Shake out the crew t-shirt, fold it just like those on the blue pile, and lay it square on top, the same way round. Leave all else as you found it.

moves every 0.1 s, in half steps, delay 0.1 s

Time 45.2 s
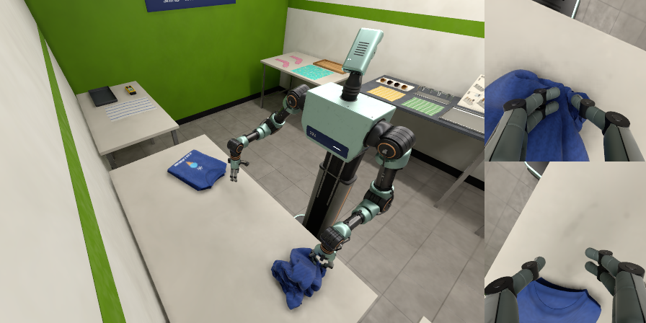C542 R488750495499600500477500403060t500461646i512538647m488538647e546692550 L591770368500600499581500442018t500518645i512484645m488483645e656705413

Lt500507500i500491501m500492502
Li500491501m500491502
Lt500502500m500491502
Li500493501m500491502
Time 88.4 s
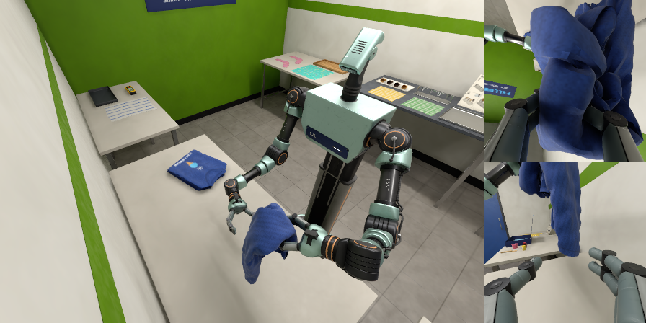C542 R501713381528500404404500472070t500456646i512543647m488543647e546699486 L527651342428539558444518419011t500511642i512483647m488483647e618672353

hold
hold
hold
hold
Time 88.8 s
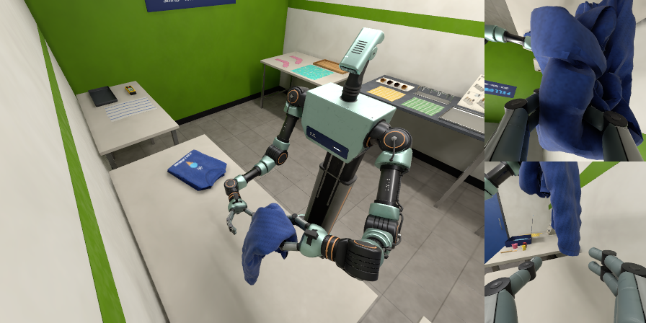C542 R501713381528500404404500472070t500456646i512543647m488543647e546699486 L527651342428539558444518419011t500511642i512483647m488483647e618672353

hold
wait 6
R503502466t500498500i500502500m500502500
R506508430t500496500i500504500m500504500
R509510408
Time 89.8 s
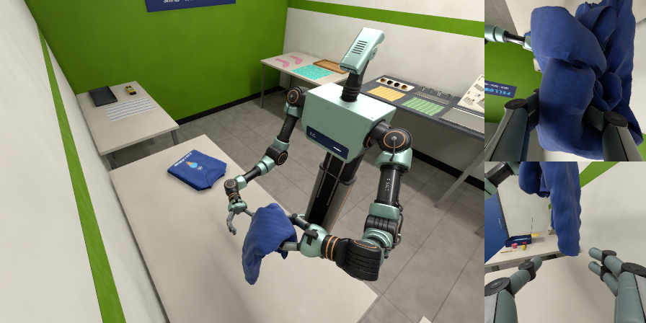C542 R501714376528500404404500472072t500455646i512544647m488544647e544696481 L527651342428539558444518419011t500511642i512483647m488483647e618672353

R508512413
R508504437
R511500459
R511498475
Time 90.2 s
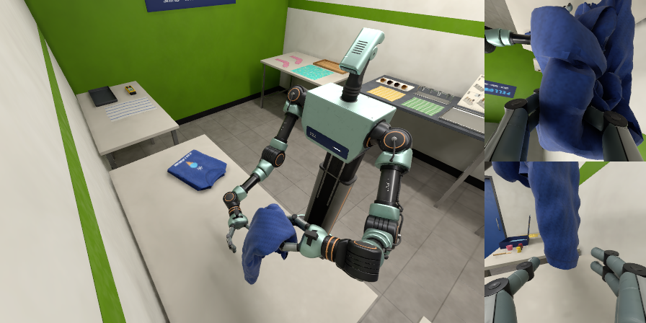C542 R502716361528499404404500472077t500452646i512547647m488547647e539688471 L527651341428539558444518419011t500511642i512483647m488483647e618672353

R509494476
R511496475
R509498474500500500500
R509498474
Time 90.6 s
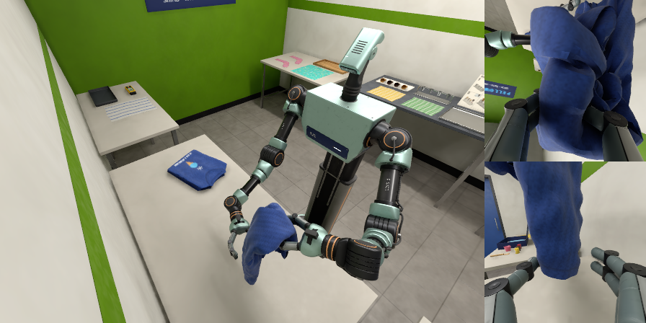C542 R504716354528500404404500472077t500452646i512547647m488547647e535681464 L527651342428539558444518419011t500511642i512483647m488483647e618672353

R508494478
R507494488
hold
hold
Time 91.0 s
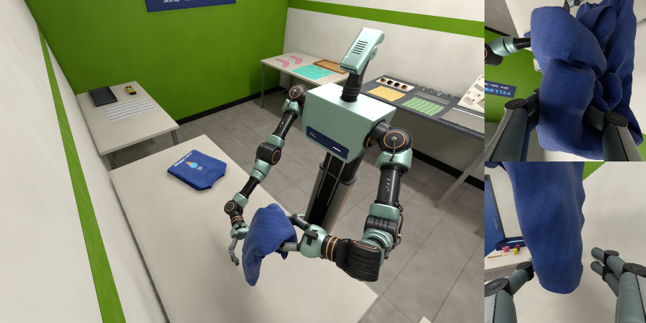C542 R505716349528500404404500472077t500452646i512547647m488547647e531674459 L527651342428539558444518419011t500511642i512483647m488483647e618672353

hold
hold
hold
hold
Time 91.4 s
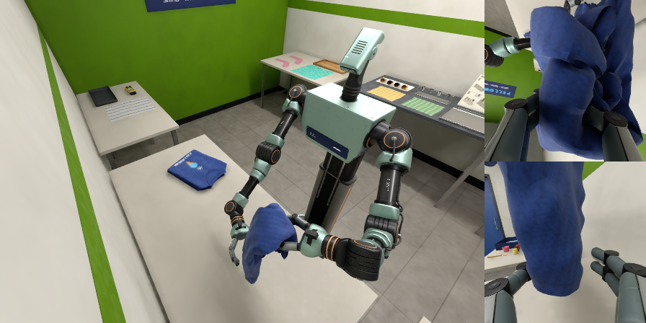C542 R505716349528500404404500472077t500452646i512547647m488547647e531673459 L527651342428539558444518419011t500511642i512483647m488483647e618672353

hold
hold
Rt500505500i500495500m500495500
hold
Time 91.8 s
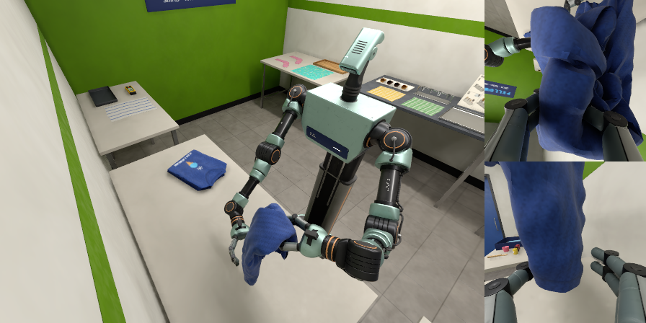C542 R505716349528500404404500472077t500452646i512547647m488547647e531673459 L527651342428539558444518419011t500511642i512483647m488483647e618672353

Ri500495500m500495500
Rt500504500i500495500m500495500
Rt500504500i500495500m500495500
Rt500504500i500495500m500495500
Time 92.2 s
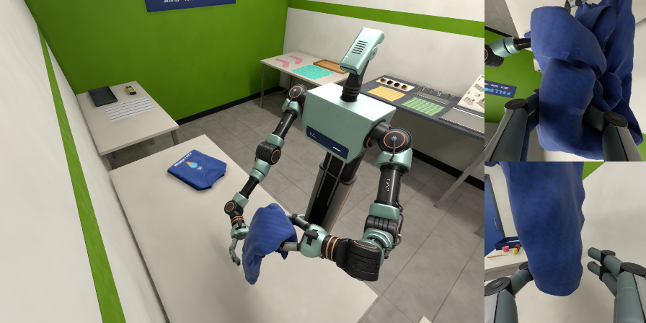C542 R505716349528500404404500472064t500459646i512540647m488540647e531673459 L527651342428539558444518419011t500511642i512483647m488483647e618672353

Rt500505500i500495500m500495500
Rt500505500i500495500m500495500
Rt500505500i500495500m500495500
Rt500505500i500495500m500495500
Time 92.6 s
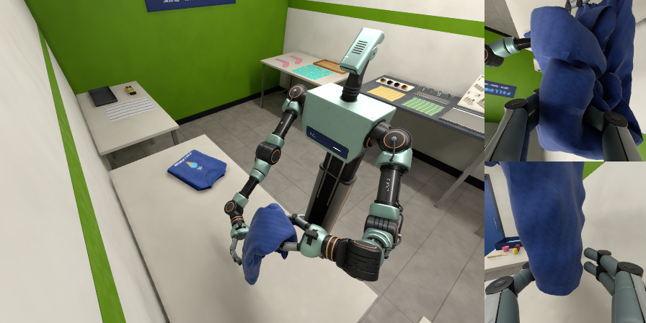C542 R505716349528500404404500472055t500463646i512535647m488535647e531673459 L527651342428539558444518419011t500511642i512483647m488483647e618672353

Rt500505500i500495500m500495500
Rt500505500i500495500m500495500
Rt500505500i500495500m500495500
Rt500506500i500495500m500495500
